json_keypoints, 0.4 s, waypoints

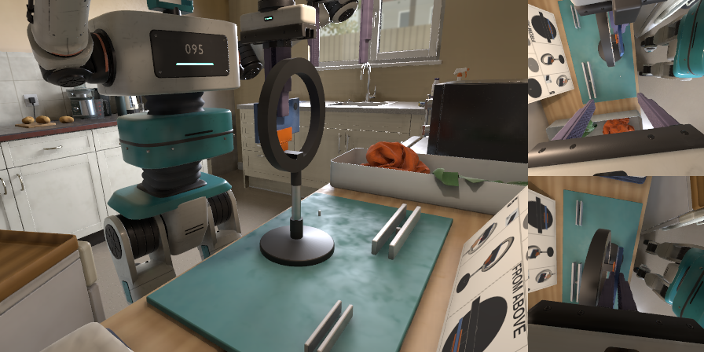R 402 1 1104, 0 0 -100, -99 -15 0, 8. L 409 184 1194, 0 0 -100, -99 -15 0, 100. Base. Camera 815 -452 1161, -68 67 -29, 71 70 -4
{"right": {"points": [402.5, 1.0, 1224.1, 416.1, 3.3, 1104.0, 388.0, -0.9, 1104.1]}, "left": {"points": [409.3, 184.2, 1314.0, 350.2, 175.1, 1193.9, 468.6, 192.8, 1194.0]}, "base": [0.0, 0.0, 0.000]}

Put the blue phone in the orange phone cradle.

{"right": {"points": [401.4, 1.3, 1219.2, 411.2, 3.0, 1099.2, 391.0, 0.0, 1099.2]}, "left": {"points": [410.3, 184.4, 1314.0, 350.7, 175.4, 1194.2, 469.1, 192.5, 1193.7]}, "base": [-0.2, 0.0, 0.000]}
